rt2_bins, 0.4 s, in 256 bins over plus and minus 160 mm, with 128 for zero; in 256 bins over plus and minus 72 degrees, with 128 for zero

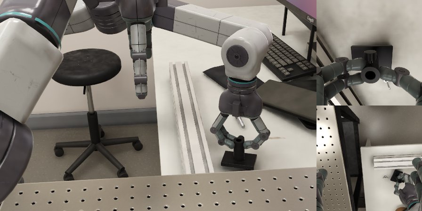R 573 -159 330, 0 0 -100, 0 100 0, 126, tips 0 -75 146, 12 74 147, -12 74 147. L 778 -3 53, 0 0 -100, 89 -45 0, 16, tips 0 21 129, 12 -13 131, -12 -13 131. Camera 588 -795 615, 1 87 -49, 100 -4 -4

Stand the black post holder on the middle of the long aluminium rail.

0 128 128 128 128 128 128 0 128 128 128 128 128 128 128 128 128 119 142 185 128 128 152 251 128 128 128 128 128 128 128 128 128
